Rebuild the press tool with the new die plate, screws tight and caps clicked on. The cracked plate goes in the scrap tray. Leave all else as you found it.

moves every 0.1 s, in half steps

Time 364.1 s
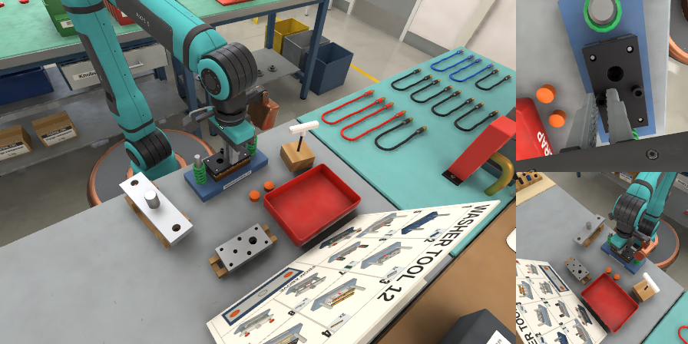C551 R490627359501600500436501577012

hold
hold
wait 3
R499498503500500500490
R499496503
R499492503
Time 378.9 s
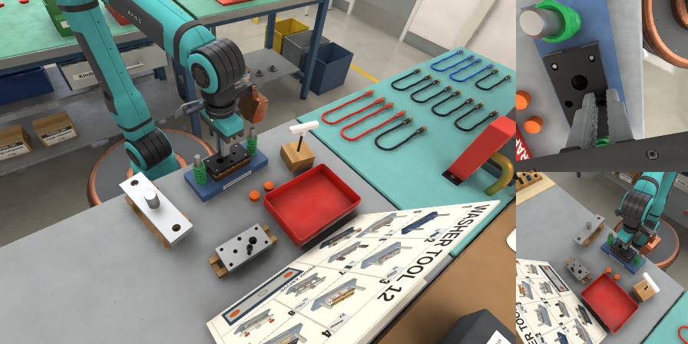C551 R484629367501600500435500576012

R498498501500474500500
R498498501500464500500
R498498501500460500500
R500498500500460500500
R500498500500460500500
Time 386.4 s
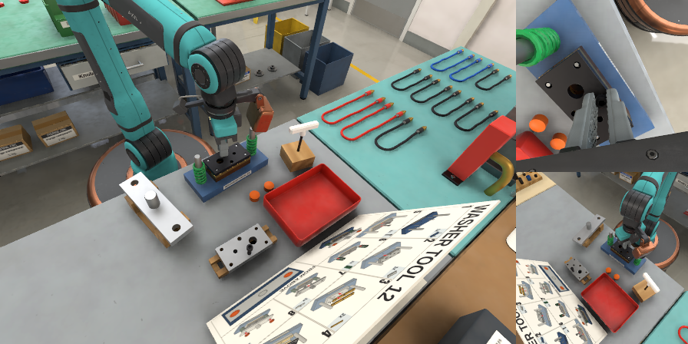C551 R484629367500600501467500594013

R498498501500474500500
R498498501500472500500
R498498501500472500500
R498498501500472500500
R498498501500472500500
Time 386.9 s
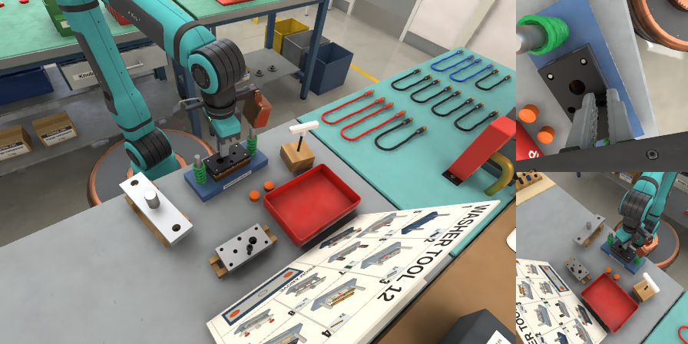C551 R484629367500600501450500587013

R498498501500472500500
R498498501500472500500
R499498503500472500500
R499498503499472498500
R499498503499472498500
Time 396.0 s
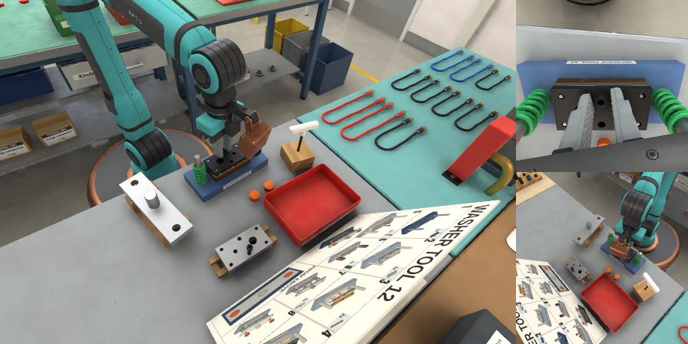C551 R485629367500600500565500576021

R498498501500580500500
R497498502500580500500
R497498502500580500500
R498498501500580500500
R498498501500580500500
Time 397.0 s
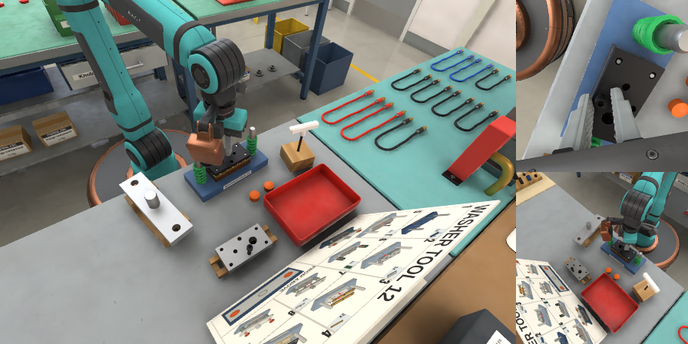C551 R484629366501600500596499470021

R500498500500580500500
R500498500500580500500
R498498501500580500500
R499498503500580500500
R499498503500580500500
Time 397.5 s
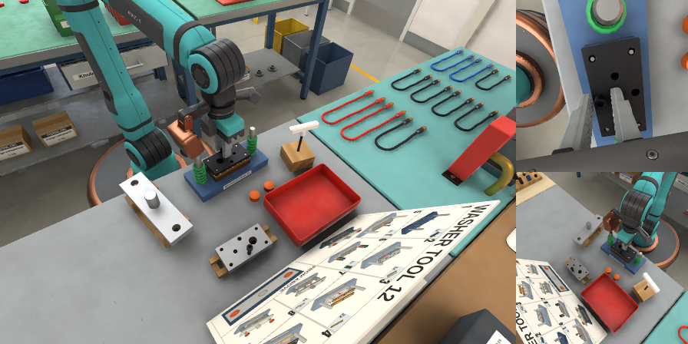C551 R485629366500600500563499423021

R499498503500578500500
R498498501501578502500
R498498501501580502500
R498498501500580500500
R498498501500580500500
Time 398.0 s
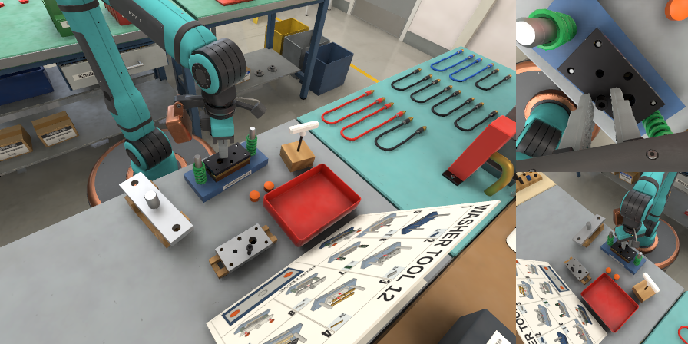C551 R484629366500600500511500401021

R497498502500574500500
R498498501500552500500
hold
R499498503
hold
hold
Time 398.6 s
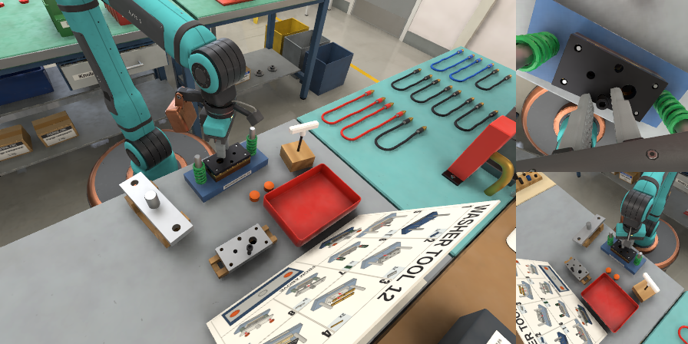C551 R484629366500600500482500402021

hold
hold
R498498501500500500493
hold
R498498501500500500495
hold
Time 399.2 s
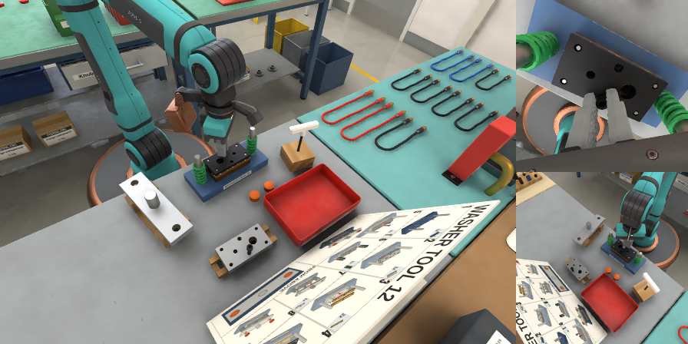C551 R484629366500600500482500402012

hold
hold
R499498503500500500496
hold
hold
hold
R498498501
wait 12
R498498501500492500500
R500498500500464500500
R500498500500434500500
R500498500500410500500
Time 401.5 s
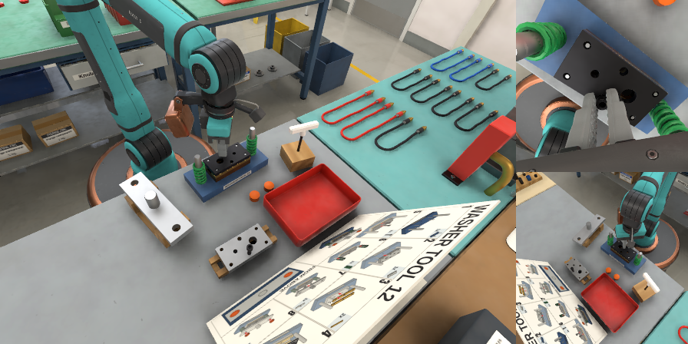C551 R484629366500600500505500400012

R498498501500402500500
R498498501499398498500
R498498501500516500500
R498498501500550500504
hold
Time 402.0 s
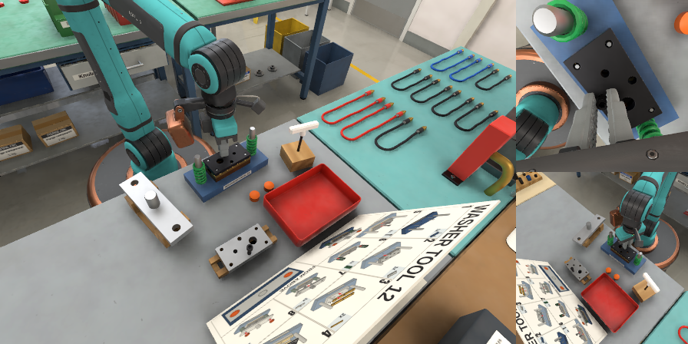C551 R484629366500600500532500405013

hold
R498498501
R498498501500498500515
R498498501500498500508
hold
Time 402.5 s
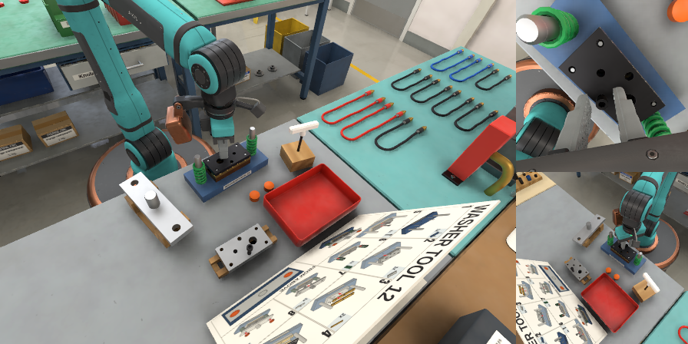C551 R484629366500600500519500402020

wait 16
R499496503
hold
hold
R498498501
hold
R498498501500502500500
hold
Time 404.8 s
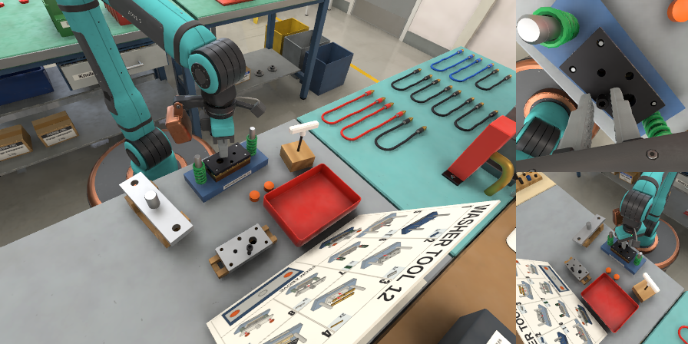C551 R484629366500600501519501402021

R498498501500504500500
hold
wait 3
R500498500
hold
hold
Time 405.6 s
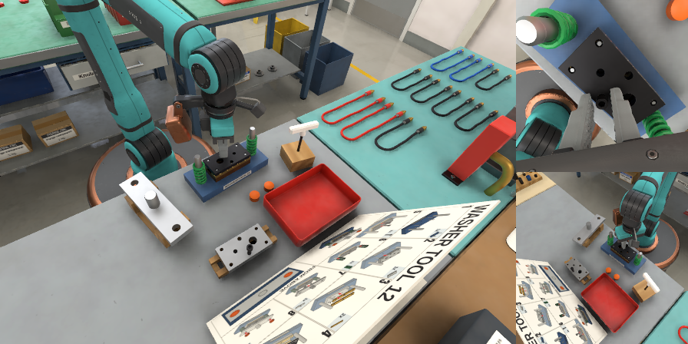C551 R484629366500600501517501401021

R498498501500500500493
hold
hold
R498498501499500498495
hold
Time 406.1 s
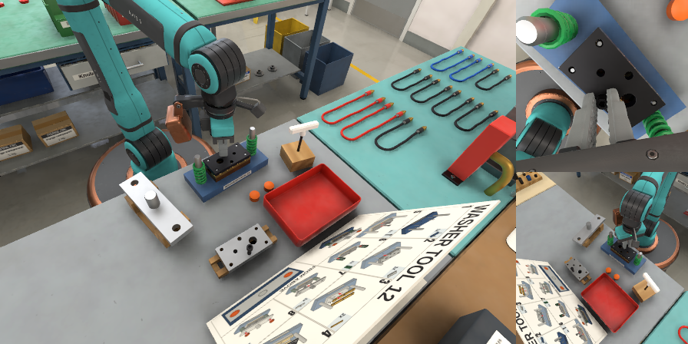C551 R484629366500600501517501401013

R498498501500500500495
R498498501500500500504
hold
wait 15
R498498501500494500500
R498498501500486500500
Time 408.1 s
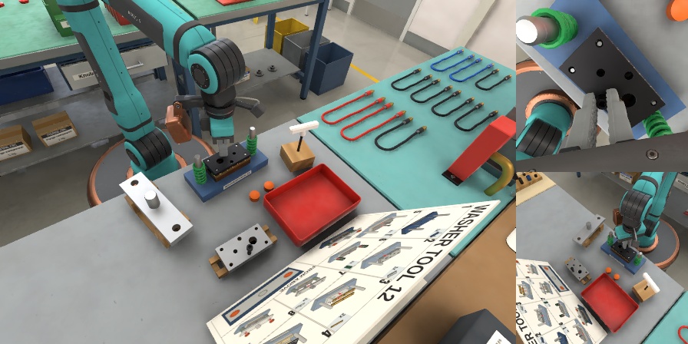C551 R484629366500600501518501402013

R498498501500478500500
R498498501498474501500
R498498501498472501500
R498498501500472500500
R498498501500472500500
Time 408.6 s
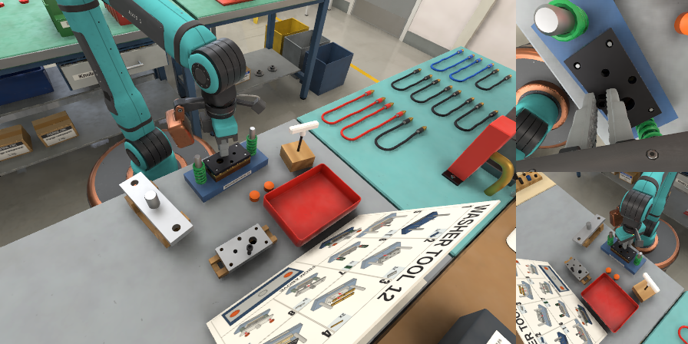C551 R484629366500600500535501406013

R498498501500472500500
R498498501500472500500
R498498501500472500500
R498498501500472500500
R498498501499472498500
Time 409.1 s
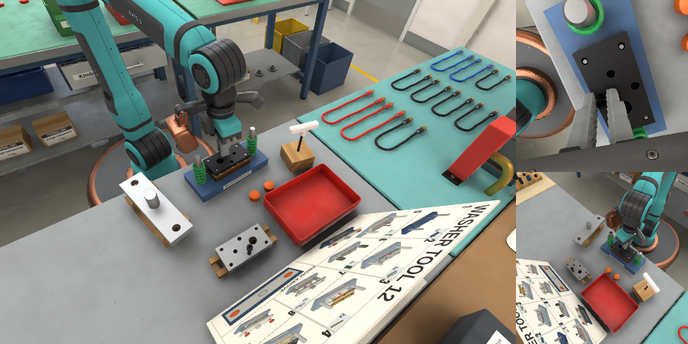C551 R484629366500600501553501415013

R498498501499472498500
R498498501499472498500
R498498501500472500500
R500498500498472501500
R500498500498472501500
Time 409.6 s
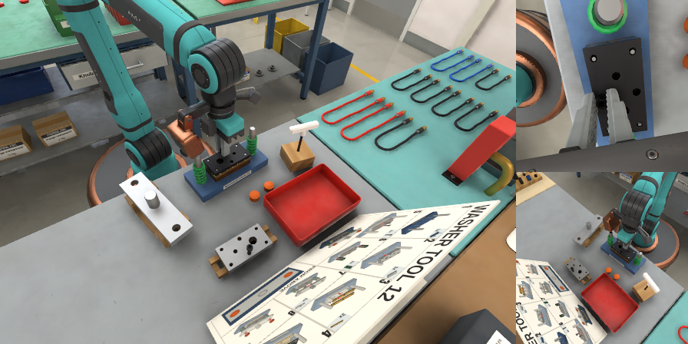C551 R484629367500600501569500428013

R498498501498472501500
R498498501500472500500
R498498501500474500500
R500498500500472500500
R499498503499472498500
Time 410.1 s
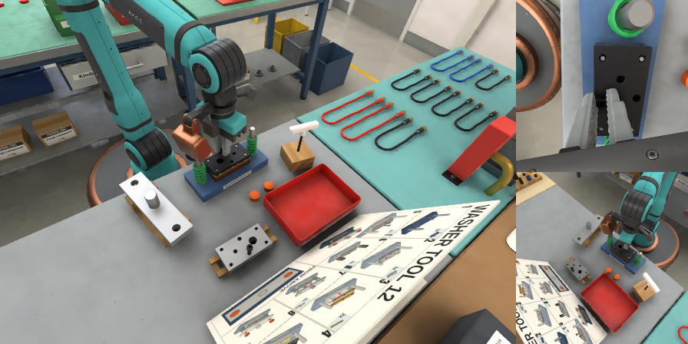C551 R484629367499600500582501443013

R499498503499472498500
R499498503499472498500
R498498501500478500500
R498498501500486500500
hold
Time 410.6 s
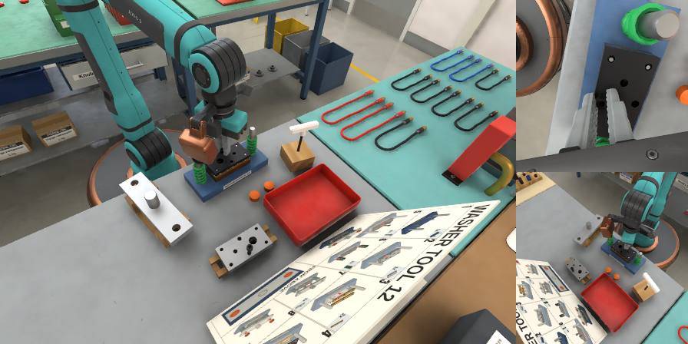C551 R484629367500600500591500459013

hold
hold
R499498503500482500500
R499498503500452500500
R498498501500422500500
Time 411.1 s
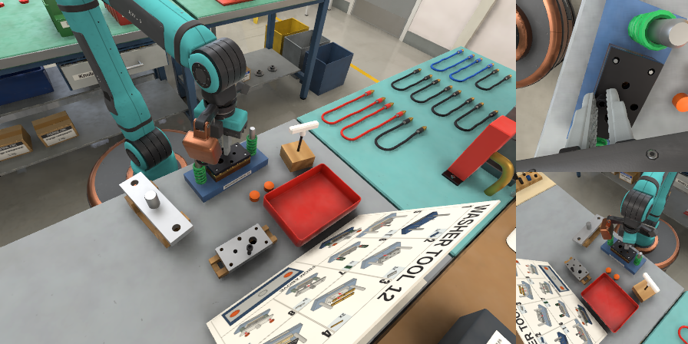C551 R484629367500600500596500473013

R498498501500406500500
R498498501500402500500
R498498501499400498500
R498498501499400498500
R498498501499400498500
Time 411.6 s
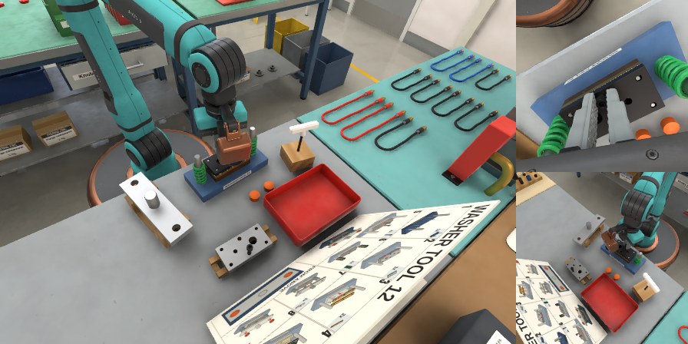C551 R484629367500600500590500543013

R498498501500400500500
R498498501500400500500
R498498501500400500500
R498498501500400500500
R498498501500400500500
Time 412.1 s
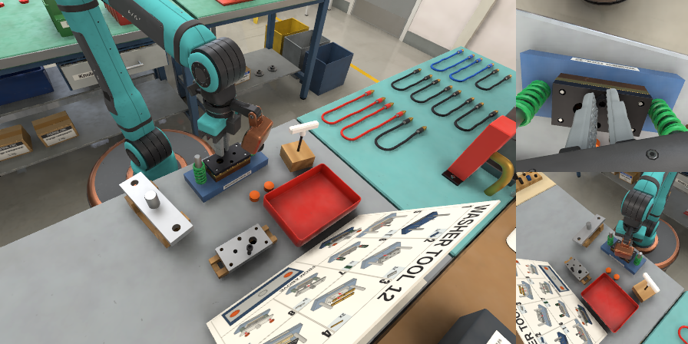C551 R484629367500600499539501592013

R500498500500400500500
R500498500500402500500
R500496500500402500500
R500496500500400500500
R498496501500400500500
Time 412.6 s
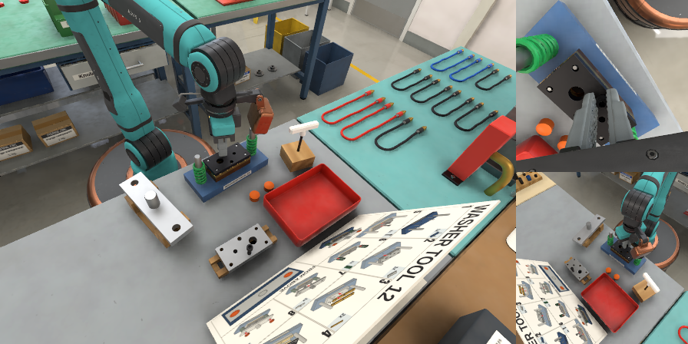C551 R484629367500600499469501595013

R498498501502400499500
R498498501502400499500
R500498500500400500500
R501498502500400500500
R501498502500400500500
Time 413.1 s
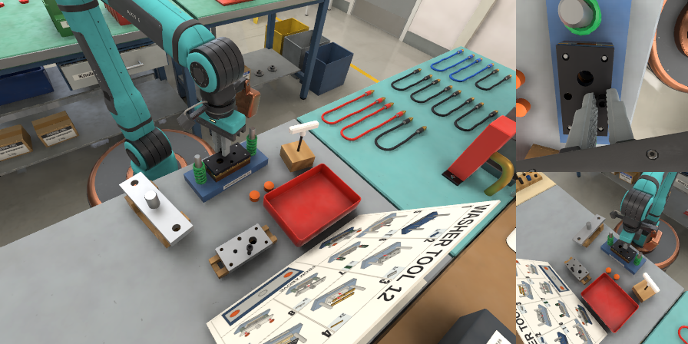C551 R484629366501600500414501550013

R501498502500400500500
R498498501500400500500
R498498501500400500500
R498498501500400500500
R500498500500418500500
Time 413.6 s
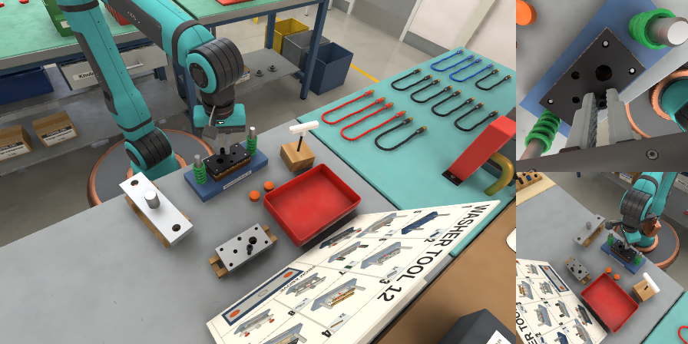C551 R484629366501600500401501487013

R498498501498450501500
hold
hold
R499498503500498500500
hold
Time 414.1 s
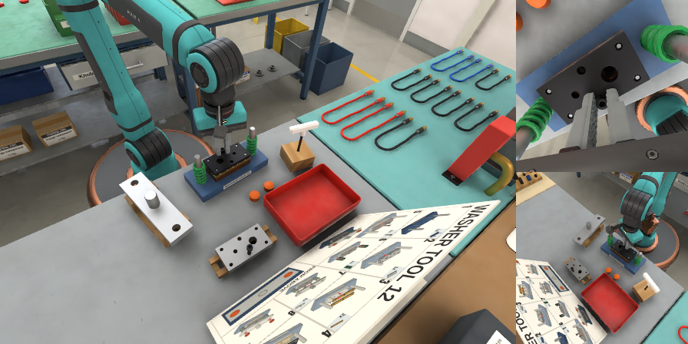C551 R484629366501600500406501465013

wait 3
R498496501
hold
R498494501
hold
hold
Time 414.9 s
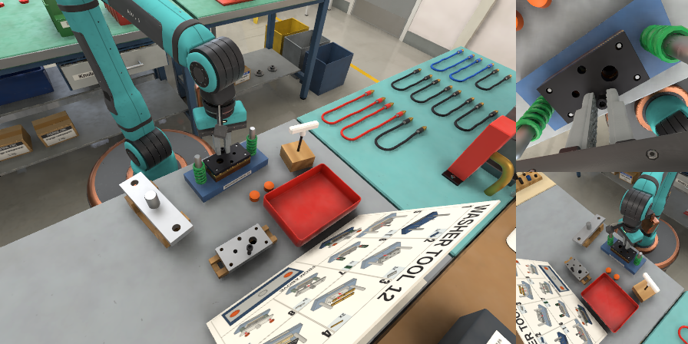C551 R484628366501600500406501465013

R498496501
hold
R498494501
hold
hold
R499496503
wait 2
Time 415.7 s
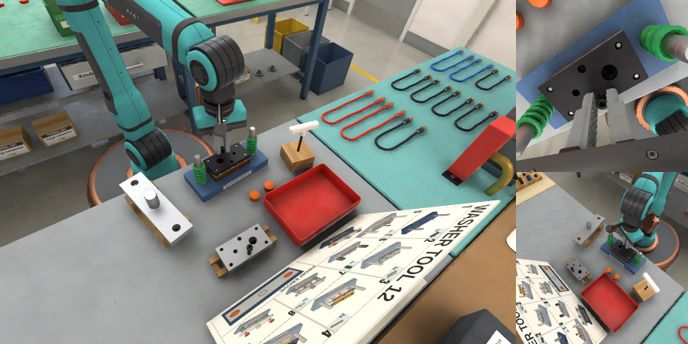C551 R484628366501600500406501465013

hold
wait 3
R498498501500500500490
R498496501
R498492501
R498488501
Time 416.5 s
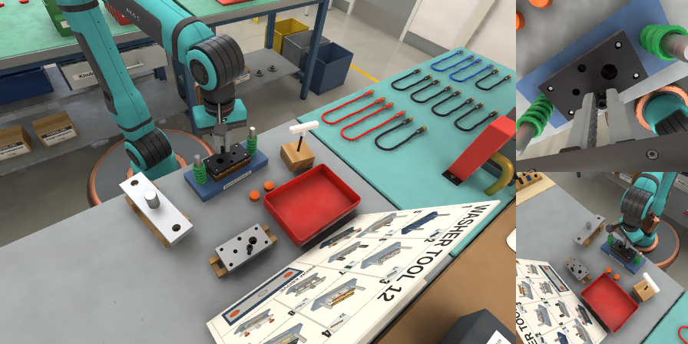C551 R484627366500600500406501465012

R498486501
R498486501
R498484501
R498482501
R498482501
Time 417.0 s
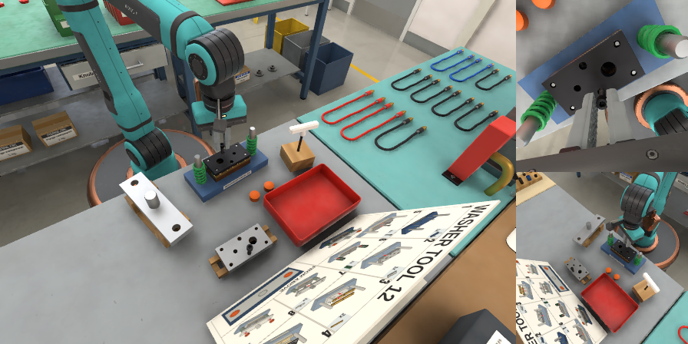C551 R484624366500600500406501465012

R499482503
R499482503
R499482503
R498484501
R500484500
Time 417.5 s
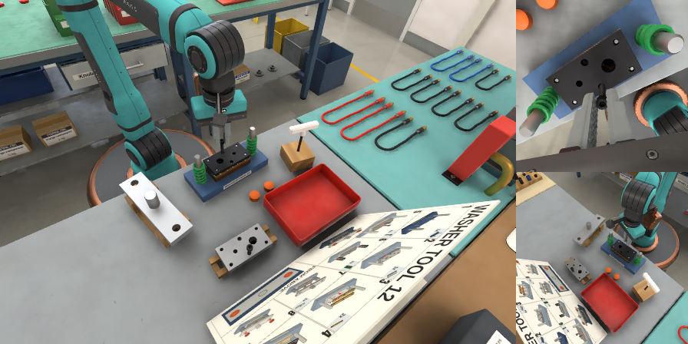C551 R484621366500600500406501465012

R500484500
hold
R498492501
hold
hold
R498490501
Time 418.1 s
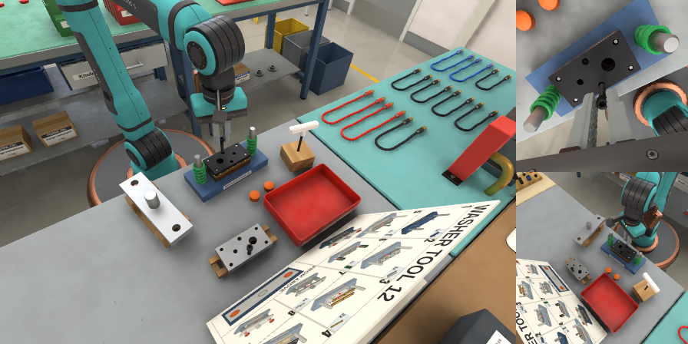C551 R484619366500600500406501465012

R500482500
R501470497500502500500
R502466492500506500500
R503472477500516500500
R507482459500528500500
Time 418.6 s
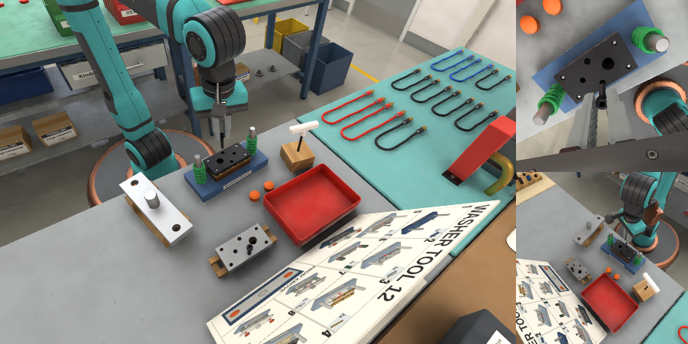C551 R484614365501600500405501468012

R512492445500538500500
R516496436500542500500
R515498434498544501500
R514498432498544501500
R514498432498544501500
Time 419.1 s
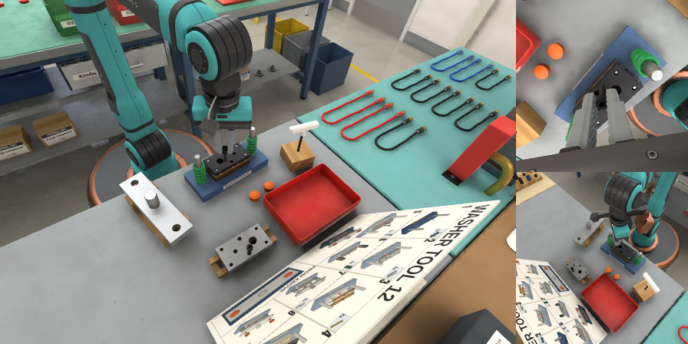C551 R487614352500600500400500497012

R515498429500544500500
R515498429499544498500
R513498430499544498500
R514498432499544498500
R514498432500544500500
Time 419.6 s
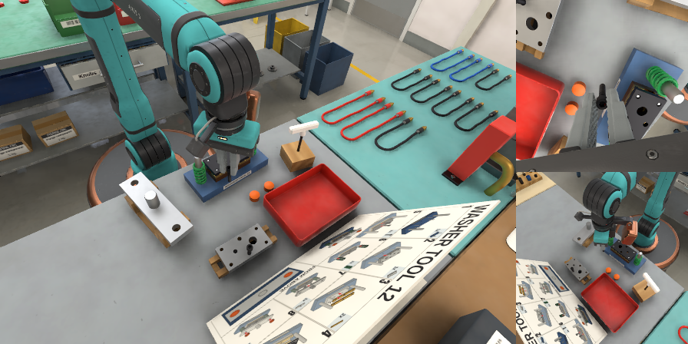C551 R490614339501600500403500525012

R516498431500544500500
R516498431498544501500
R516498431498544501500
R517496433500544500500
R517498433500544500500
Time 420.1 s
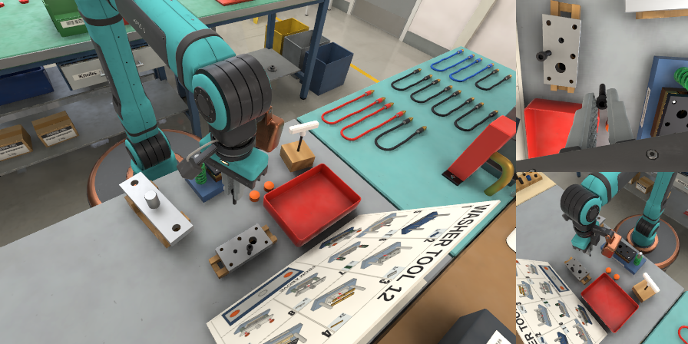C551 R494614323500600500418500558012

R515500434500544500500
R512514445500538500500
R510528457500528500500
R505542476499516498500
R500548488
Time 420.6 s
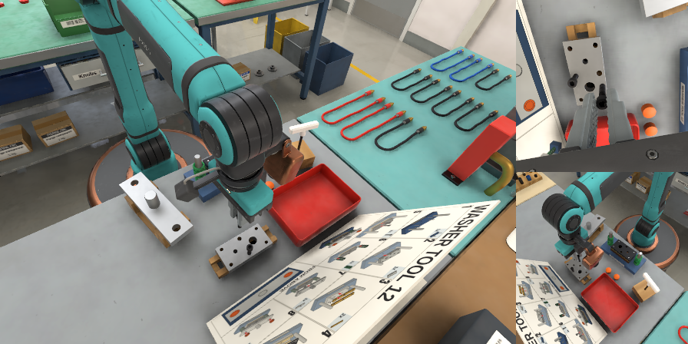C551 R497618312500600501435499576012

R498542497
R498530501
R498516501498500501500
hold
hold
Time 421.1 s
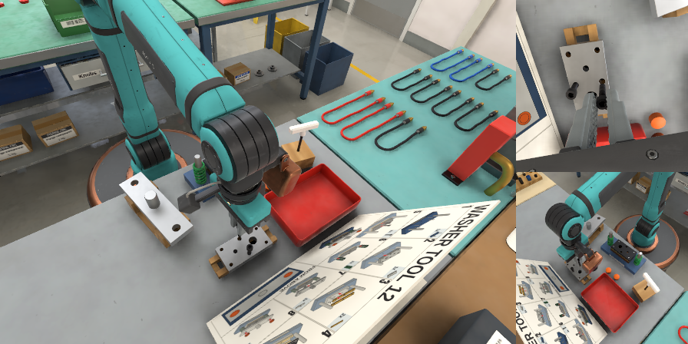C551 R497624311500600500436500577012

hold
hold
R498502501
R498506501
R498508501
R498508501
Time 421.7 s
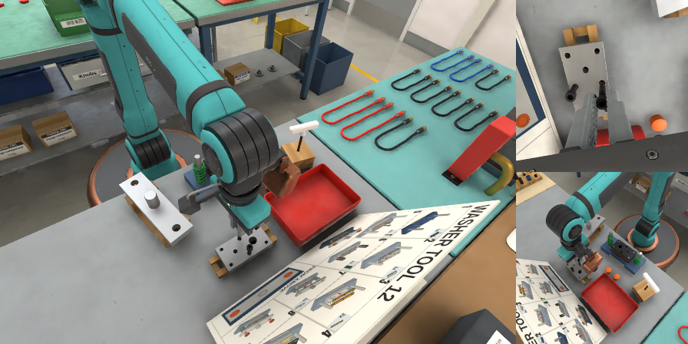C551 R497626311500600500436500577012

R498508501
R498508501
R498506501
R498506501
R498506501
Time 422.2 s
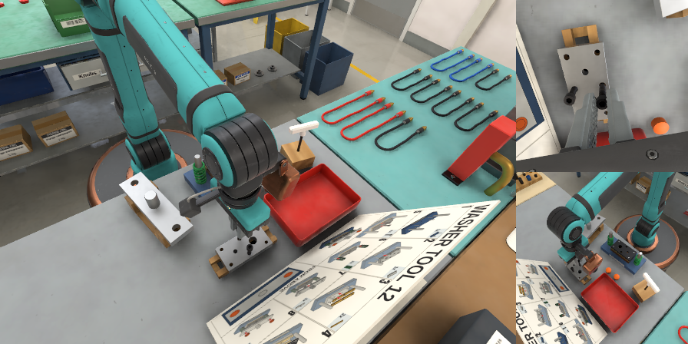C551 R497627311500600500436500577012

R498506501
R498506501
R498506501
R498506501
R500506500
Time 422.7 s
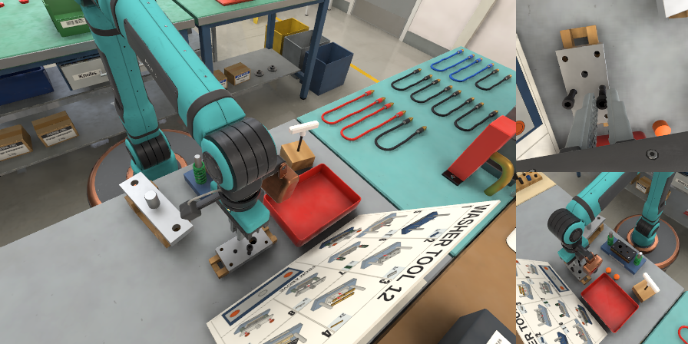C551 R497629311500600500436500577012

R500506500
R499508503
R499508503
R498506504
R498506501
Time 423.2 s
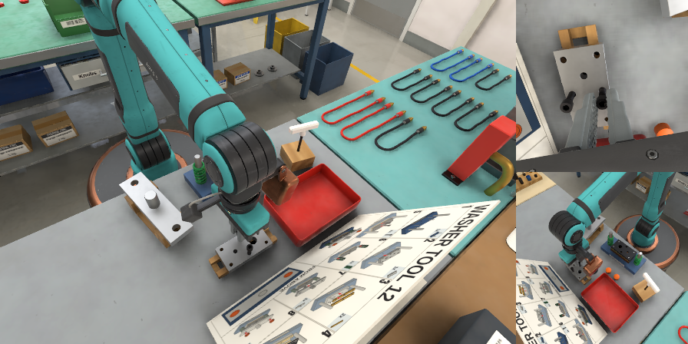C551 R497631311500600500436500577012

R498506501
R498506501
R498498501
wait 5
R498498501500500500514
R498498501500500500512
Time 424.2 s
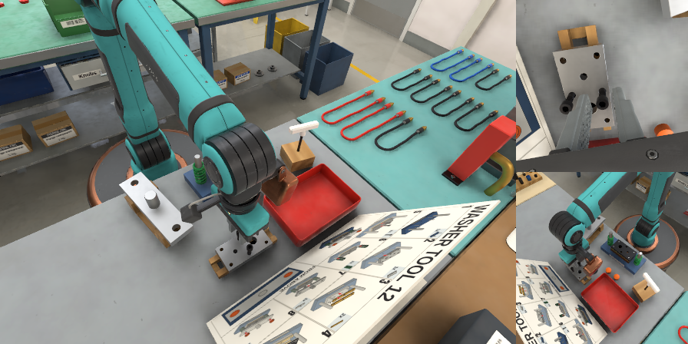C551 R497632311500600500436500577026

hold
hold
hold
hold
R499490503
R499482503
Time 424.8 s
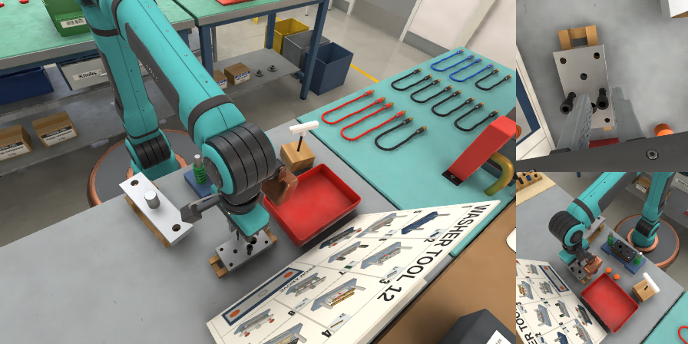C551 R497631311500600500436500577024

R499468503
R501456502
R500444504
R497438511502500499540
R492442530503500498540
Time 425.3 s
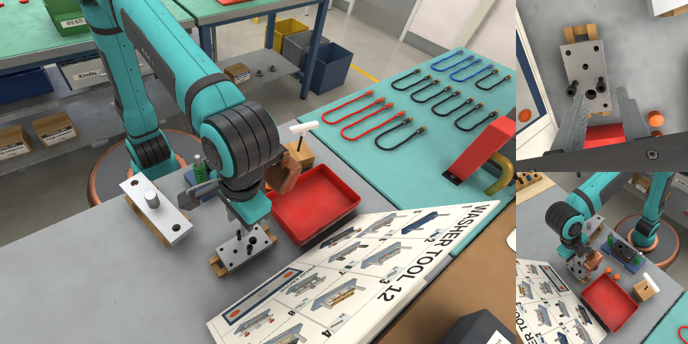C551 R497621312500600500436500577043

R488454551504500495540
R484470576504500495500
R482484593505500493500
R481492603507500492500
R480496606507500492500
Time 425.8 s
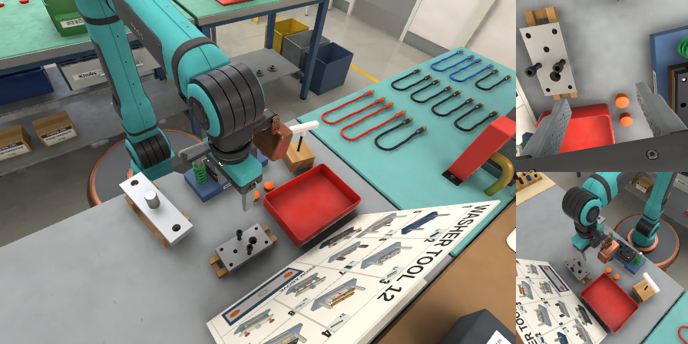C551 R494617328505600504436500577072

R480496606507500492500
R480496606508500493500
R480496606508500493500
R480496606508500493500
R479498604507500492500
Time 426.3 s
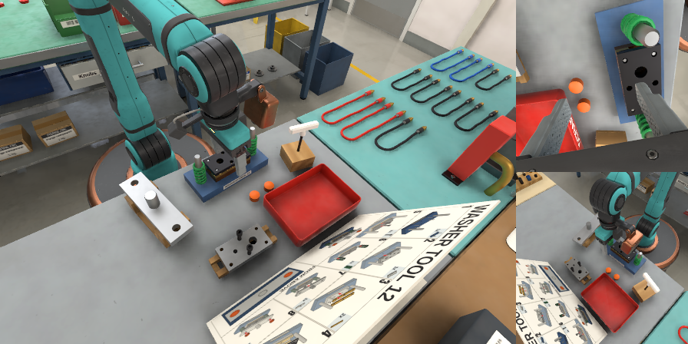C551 R490616350510599508436500577072

R480502599507500492500
R483516579
R490530554504500495500
R494542529
R498546513
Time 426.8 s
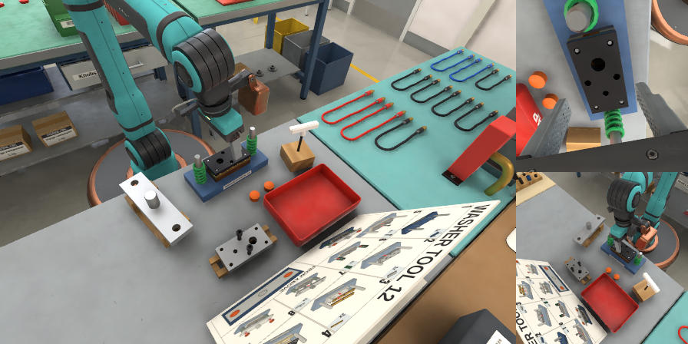C551 R488621363514598511436500577072

R498538504
R498528501
hold
R498506501
hold
